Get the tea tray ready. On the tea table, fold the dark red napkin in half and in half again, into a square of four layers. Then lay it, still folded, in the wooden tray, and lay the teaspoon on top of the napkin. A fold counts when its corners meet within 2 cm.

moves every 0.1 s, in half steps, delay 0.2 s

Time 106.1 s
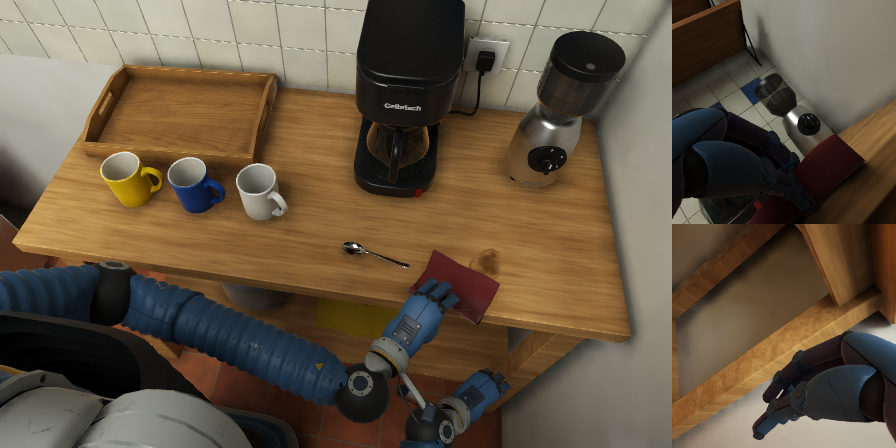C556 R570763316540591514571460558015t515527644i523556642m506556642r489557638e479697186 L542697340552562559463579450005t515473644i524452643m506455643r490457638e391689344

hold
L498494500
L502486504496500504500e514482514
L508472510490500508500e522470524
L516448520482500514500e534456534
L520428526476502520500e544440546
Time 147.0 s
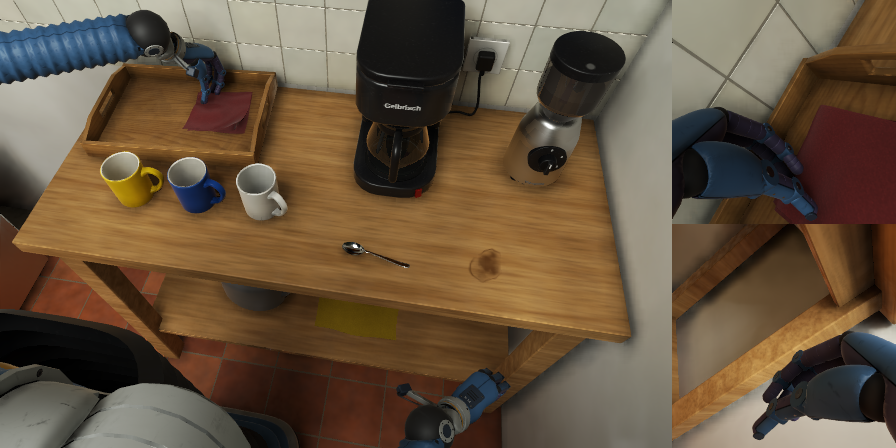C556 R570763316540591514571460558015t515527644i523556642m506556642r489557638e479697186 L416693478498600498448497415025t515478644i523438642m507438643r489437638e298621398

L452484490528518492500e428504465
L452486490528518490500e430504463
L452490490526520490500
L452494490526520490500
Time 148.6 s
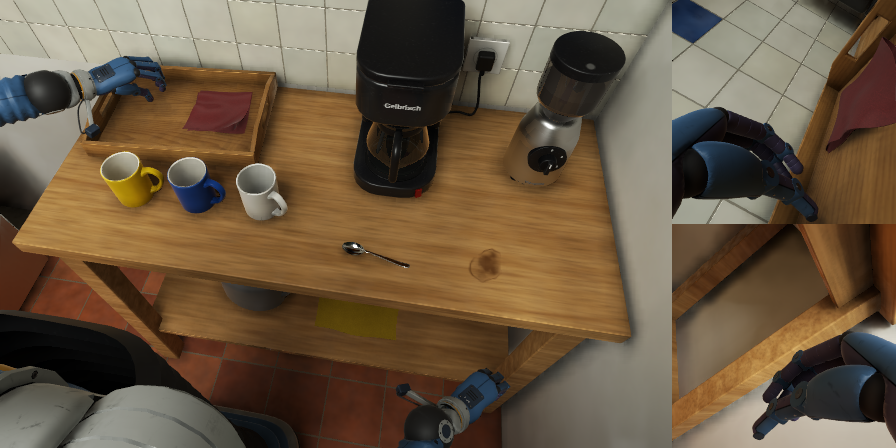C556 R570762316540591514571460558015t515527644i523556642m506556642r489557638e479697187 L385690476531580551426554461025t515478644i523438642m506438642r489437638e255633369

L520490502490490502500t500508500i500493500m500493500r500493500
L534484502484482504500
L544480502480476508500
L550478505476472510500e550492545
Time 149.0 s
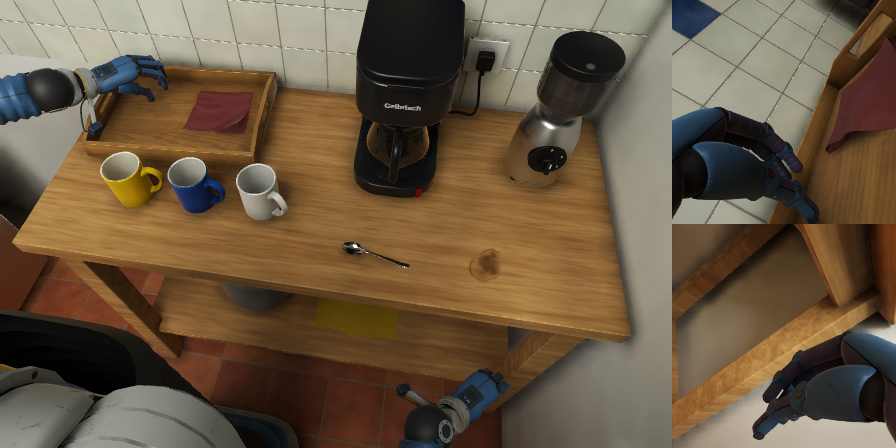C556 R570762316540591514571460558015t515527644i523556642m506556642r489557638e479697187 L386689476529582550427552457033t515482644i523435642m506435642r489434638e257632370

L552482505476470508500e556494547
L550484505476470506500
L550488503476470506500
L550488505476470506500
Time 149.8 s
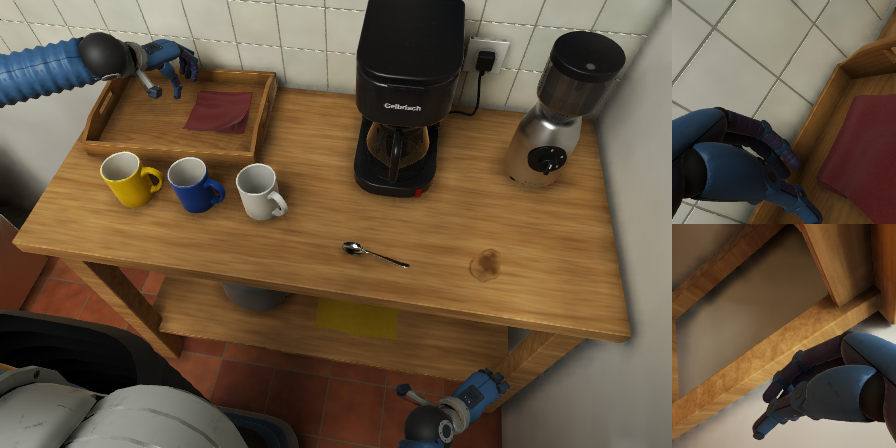C556 R570763316540591514571460558015t515527644i523556642m506556642r489557638e479697187 L405686477505597525449524417040t515486644i523431642m506431642r489430638e281632387

L550502505478470502500
L550504507476468502500
L548508506478468502500
L544518504480472502500
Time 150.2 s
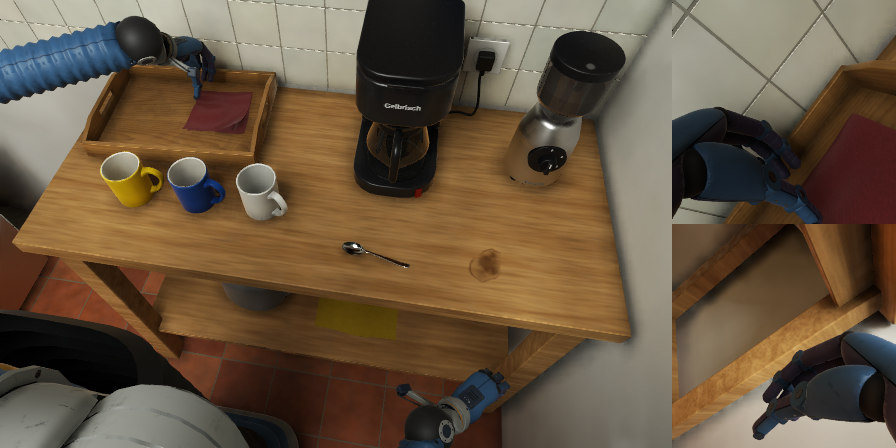C556 R570763316540591514571460558015t515527644i523556642m506556642r489557638e479697186 L415687478501600509469509405040t515486644i523431642m506431642r489430638e297633394

L534530502484478502500
L520534500490488500500
L506530500e520510500
L498520500500498500500
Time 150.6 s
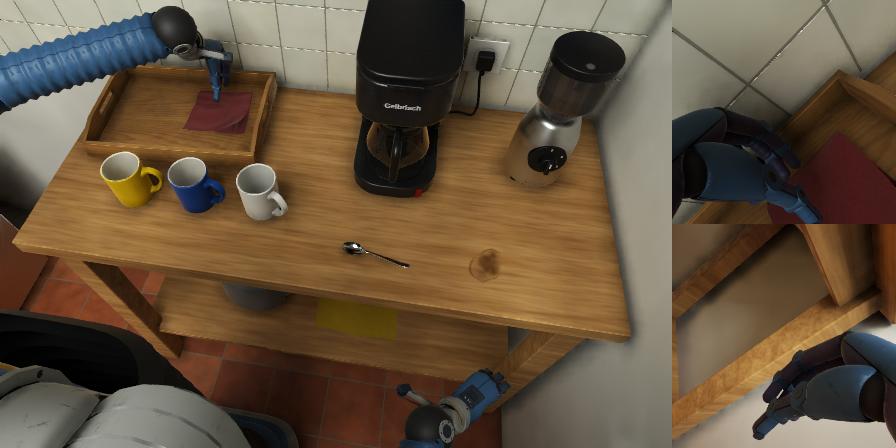C556 R570763316540591514571460558015t515527644i523556642m506556642r489557638e479697186 L425691478499600493488493401040t515486644i523431642m506431642r489430638e313635398

L498510498
hold
hold
L498498500
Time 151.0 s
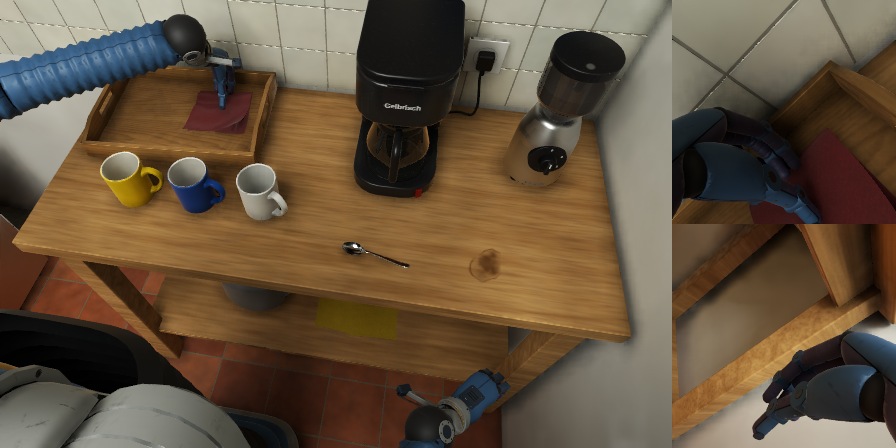C556 R570763316540591514571460558015t515527644i523556642m506556642r489557638e479697186 L426697478499600492491492401040t515486644i523431642m506431642r489430638e316637398

Li499500500
hold
hold
Li500499501
L494498498
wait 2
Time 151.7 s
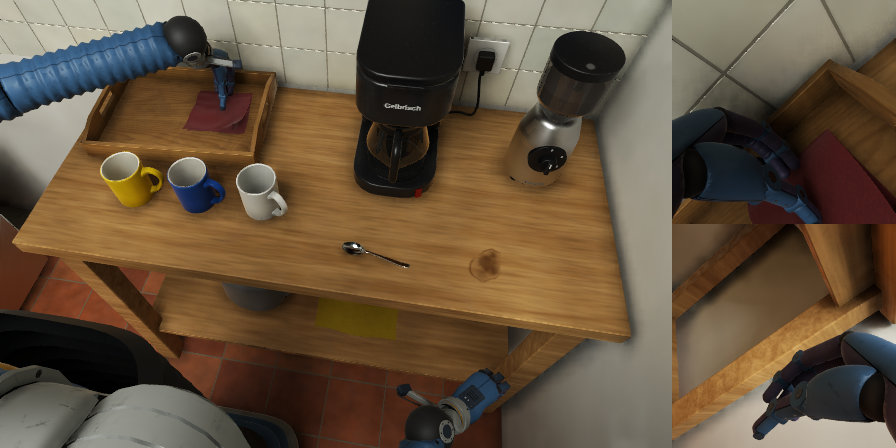C556 R570763316540591514571460558015t515527644i523556642m506556642r489557638e479697187 L426697478499600492491492401040t515486644i523432642m506431642r489430638e316637398

hold
hold
L496500498
L496502498
hold
L496504498
hold
L496504498i501498500
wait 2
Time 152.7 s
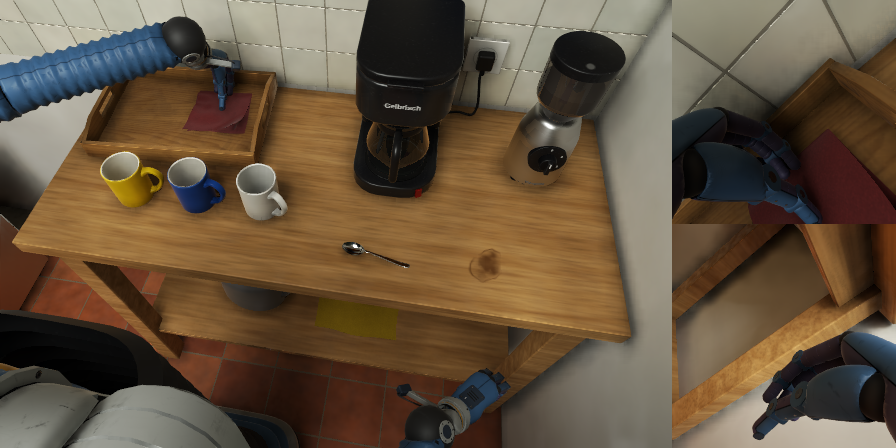C556 R570763316540591514571460558015t515527644i523556642m506556642r489557638e479697187 L425697478500600492491492401040t515486644i523432642m506432642r489430638e315637398

Li500498501
Lm500499501
L498504498500500500500
L498504498502500500500
L496506496504500500500i500498501
L496506496504500500500
L496506496504500500500
Lm500498501
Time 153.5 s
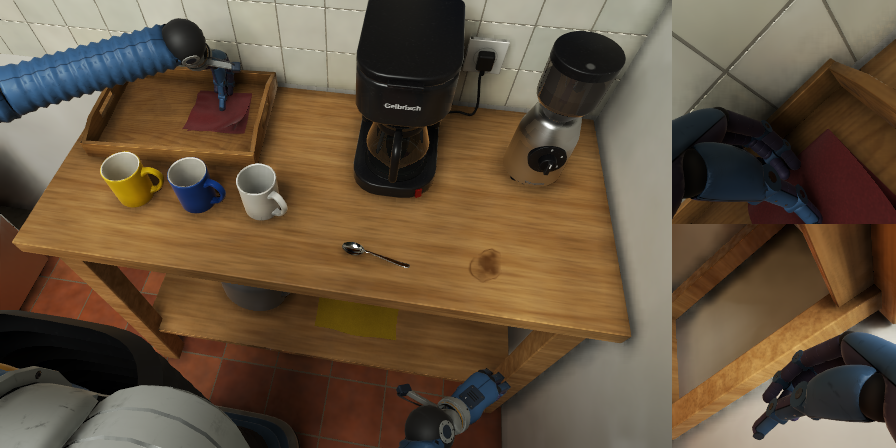C556 R570763316540591514571460558015t515527644i523556642m506556642r489557638e479697187 L425697478500600495491495401040t515486644i523432642m506432642r489430638e314637397

Li500497502
hold
hold
hold
Li500499501m500501500r500501500
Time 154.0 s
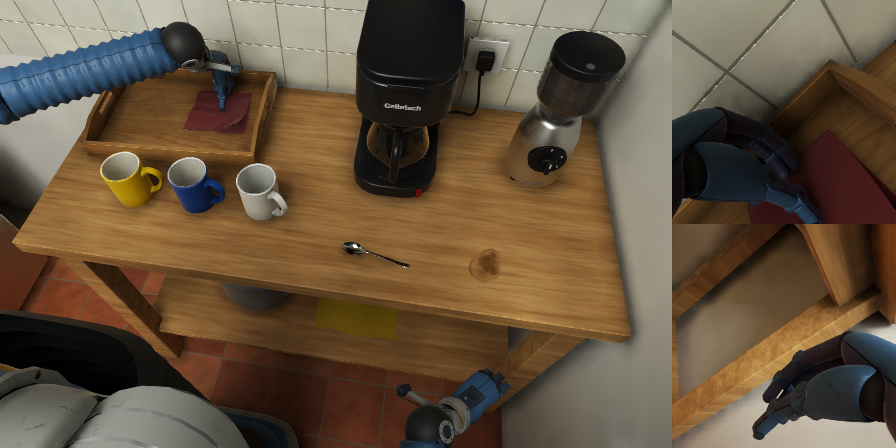C556 R570763316540591514571460558015t515527644i523556642m506556642r489557638e479697187 L425697478500600497490497401040t515487644i523432642m506431642r489430638e314638397

Lt500496500i500504500m500505500r500505500
L496506498500500502500t500495500i500506500m500506500
L496506496502500502500m500506500r500505500
L498504496t500495500i500505500m500506500r500505500
Lt500495500i500505500m500506500r500505500
L498504498500500500500t500495500i500506500m500506500r500505500
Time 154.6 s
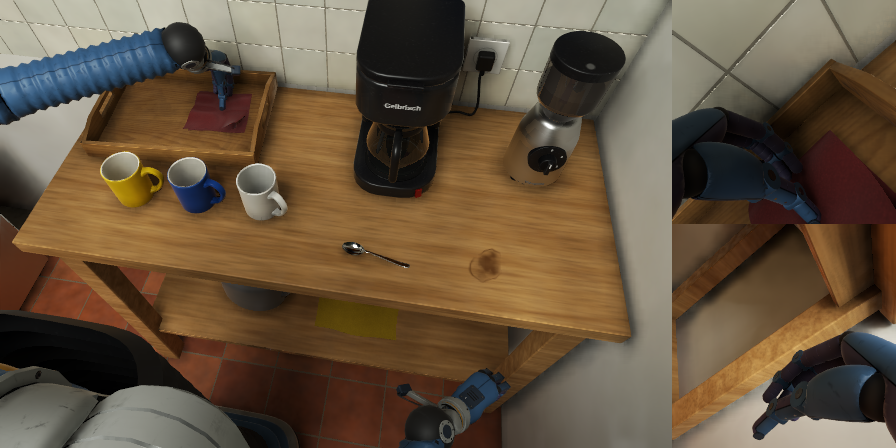C556 R570763316540591514571460558015t515527644i523556642m506556642r489557638e479697187 L425697478499600498490498400032t515484644i523437642m506436642r489436638e314638397

Lt500499500i500506500m500506500r500505500
Li500507499m500506499r500505500
Li499501499m500506499r500505500
Lm500506499r500505500
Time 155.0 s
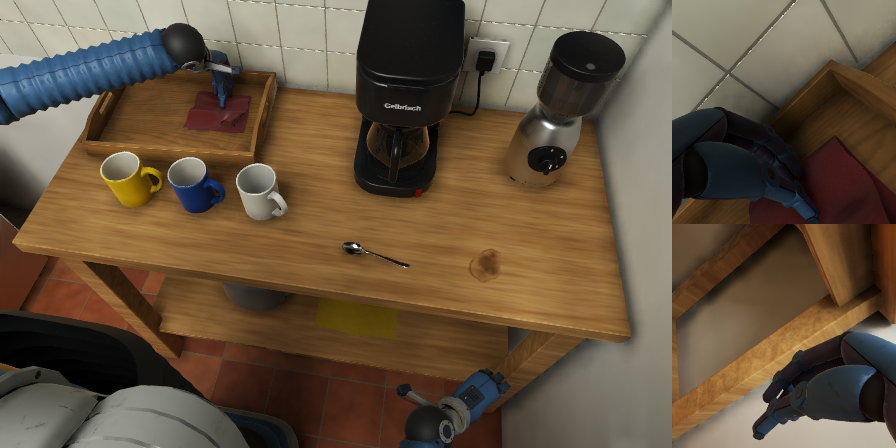C556 R570763316540591514571460558015t515527644i523556642m506556642r489557638e479697187 L425697478499600498491498400024t515481644i524440643m506443643r489442638e314638397

Lt500499500r500506500
Lm500506499r500506500
Lt500496500i500502499m500500499r500501500
L496506498t500492501i500505499m500500499
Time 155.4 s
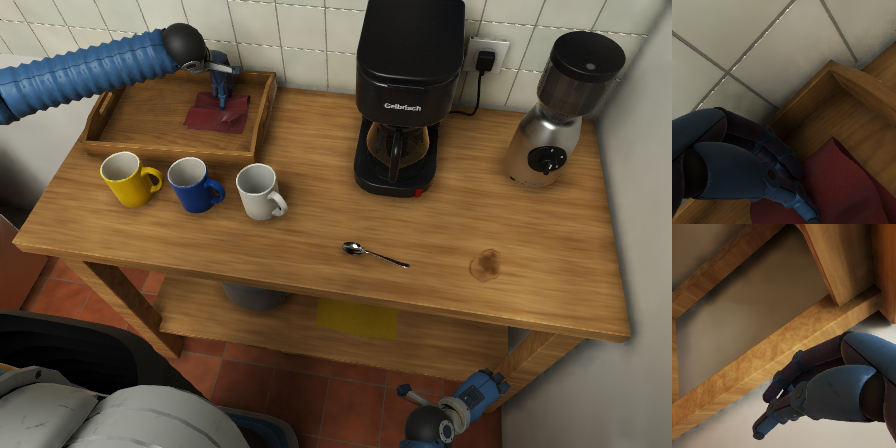C556 R570763316540591514571460558015t515527644i523556642m506556642r489557638e479697187 L425697478499600498491498400022t515482644i523441642m506449642r489449638e314638397

Lt500489500i499506498m500501499r500499500
L496504498t500490501
Lt500490500
Lt501491500i500502500m500502500r500502500
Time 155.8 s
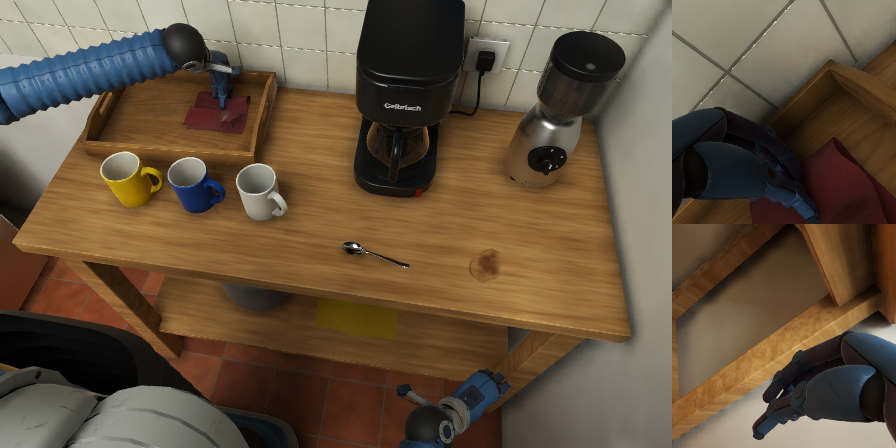C556 R570763316540591514571460558015t515527644i523556642m506556642r489557638e479697187 L425697478499600498491498400017t515480644i523445641m506451641r489451638e314638397

Li500502500
Lt501492500i500503500m500503500r500503500
L498496498500500500500t500501500i501497502m500500501
Li501500502m500502501r500505500
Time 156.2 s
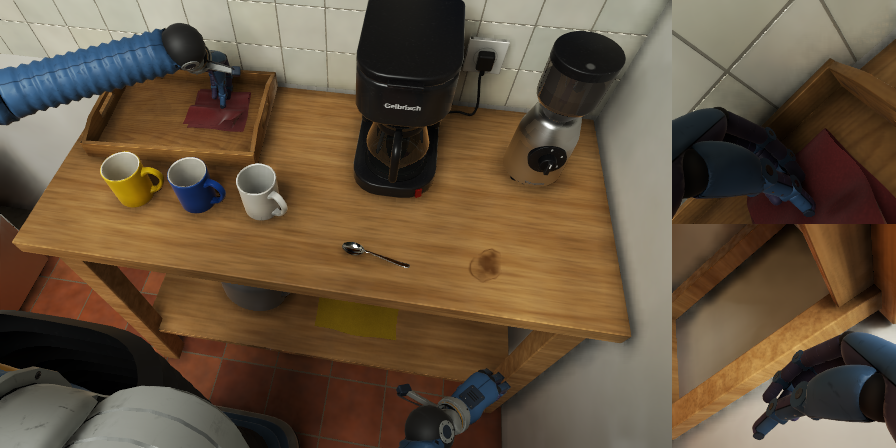C556 R570763316540591514571460558015t515527644i523556642m506556642r489557638e479697187 L425697478499600498491498400008t515474644i522448640m506453641r489452638e314638397

L498498500t500502500i501501501m500503501
Li500504500m500504500
Li500504500m500503500
Li500504500
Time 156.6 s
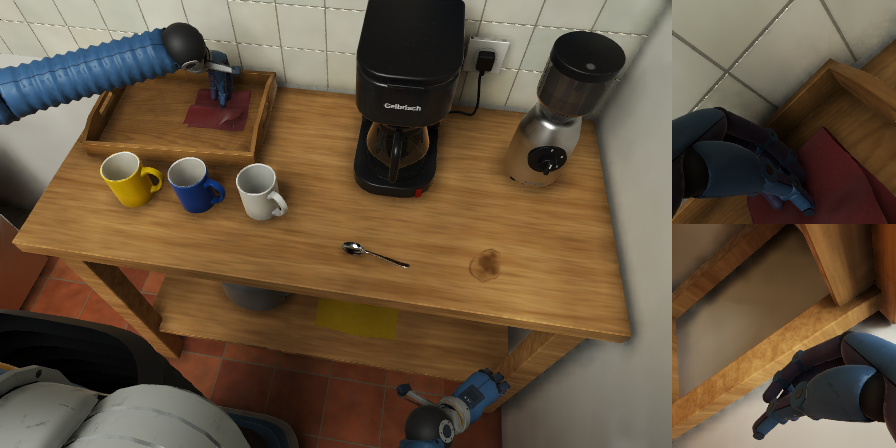C556 R570763316540591514571460558015t515527644i523556642m506556642r489557638e479697187 L425697478499600497491497400006t515474644i523449642m506456642r489457638e314638397

Li500504500
Li500505500
Li500505500
L498494498t500496500i500492500m500488500r500490499
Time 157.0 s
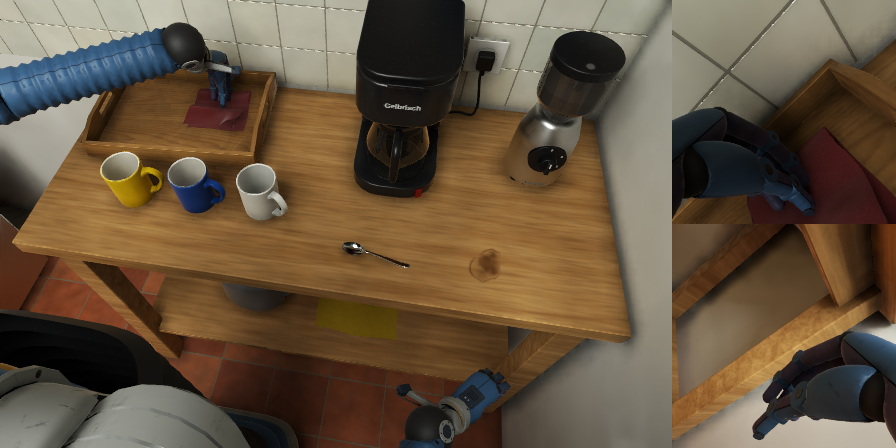C556 R570763316540591514571460558015t515527644i523556642m506556642r489557638e479697187 L425697478499600498491497400002t515474644i523454642m506459642r489458638e314638397

L498488498t500499500i500487500m500485500r501490499
L498476498t500504500i500484500m500484500r501488499
L498462498t500507500i500490500m500490500r500488501
L490454498504504500500
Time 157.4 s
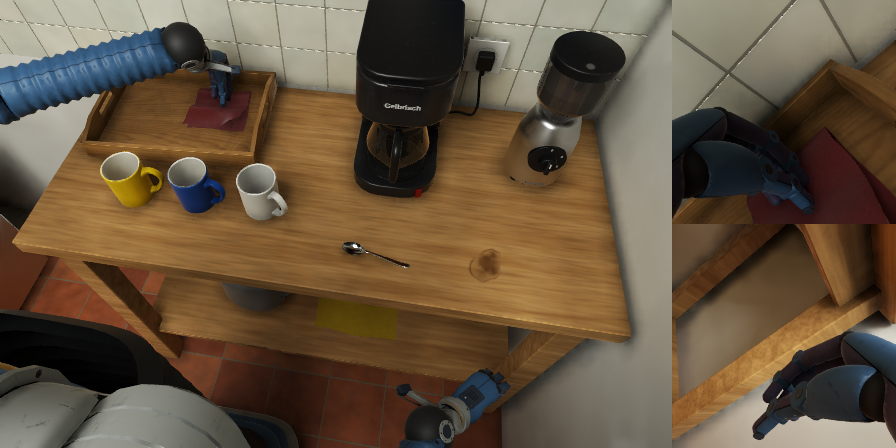C556 R570763316540591514571460558015t515527644i523556642m506556642r489557638e479697187 L425697478499600498491497400008t515472644i523449642m506449642r489450637e314638397

L476454494510516500500i500498500
L462462490516526500500r500498500
L452474490520530500500e422486481
L448484489522532500500e420488477
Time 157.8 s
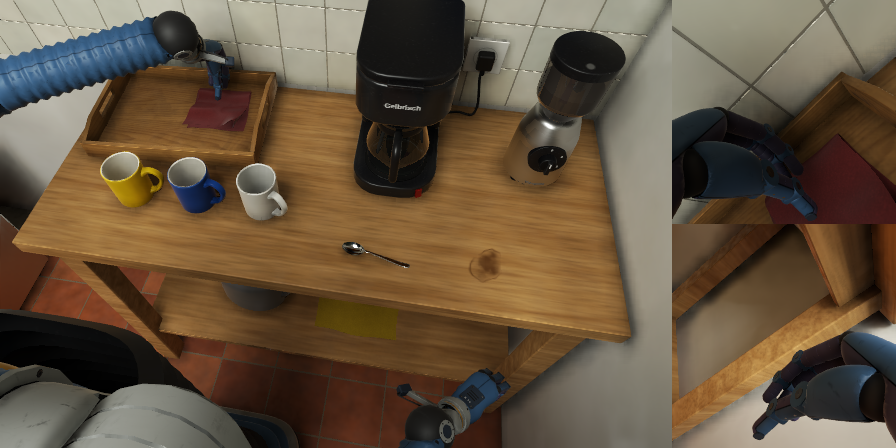C556 R570763316540591514571460558015t515527644i523556642m506556642r489557638e479697187 L423689478499600501486501401024t515478644i523439642m506439642r490439638e309635397

L448486489522534500500e420490473
L448488487520534498500e420492469
L448490489522532498500e422494465
L448494491522532498500e424494463
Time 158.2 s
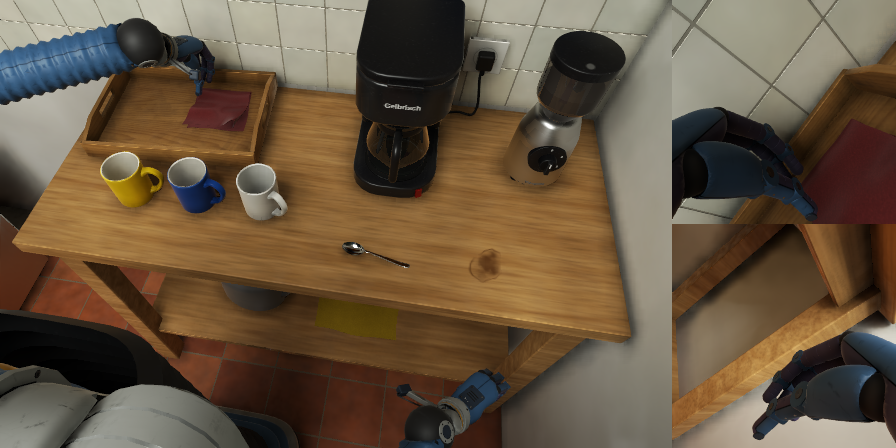C556 R570763316540591514571460558015t515527644i523556642m506556642r489557638e479697186 L414685477500599517464516408024t515478644i523439642m506439642r490438638e293632393

L448496491522532498500e428494461
L446502491524530496500e430498457
L446506493526530496500
L446510495526530496500
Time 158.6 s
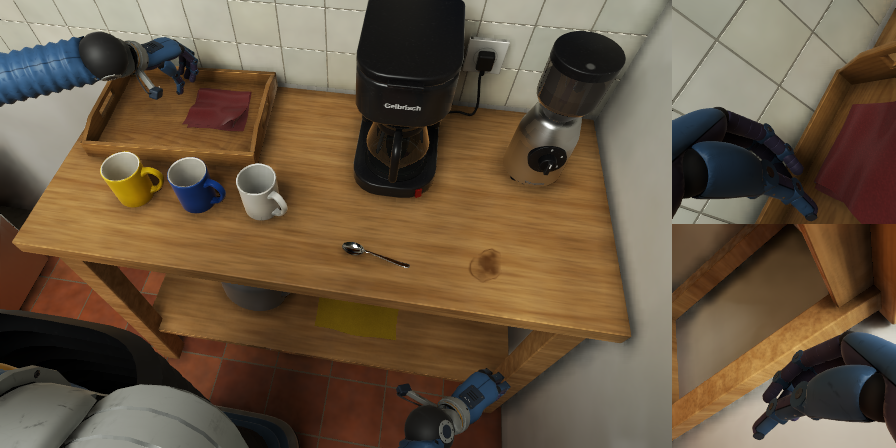C556 R570763316540591514571460558015t515527644i523556642m506556642r489557638e479697187 L403684476507595531444529423024t515478644i523439642m506439642r490438638e277630386

L446516497524528494500
L448518499524528492500
L450518499524526492500
L456516500522522494500
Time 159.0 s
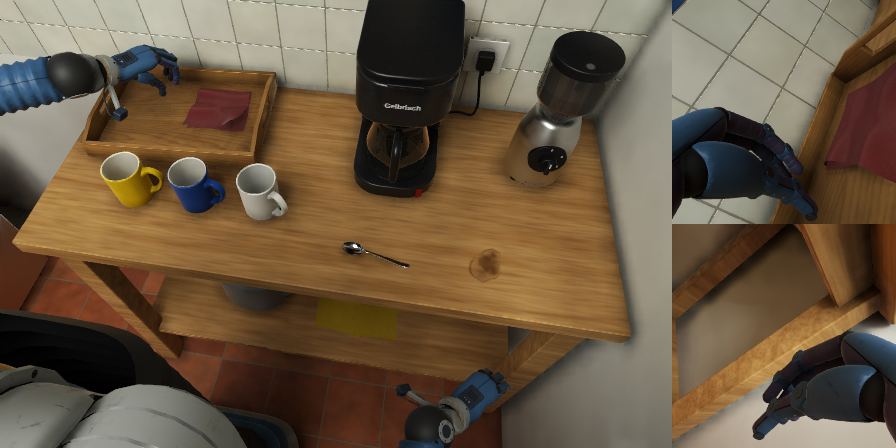C556 R570762316540591514571460558015t515527644i523556642m506556642r489557638e479696187 L393686476517587546430544443024t515478644i523439642m506439642r490438638e263631376

L470510498516516496500
L484506498508510498500
hold
hold
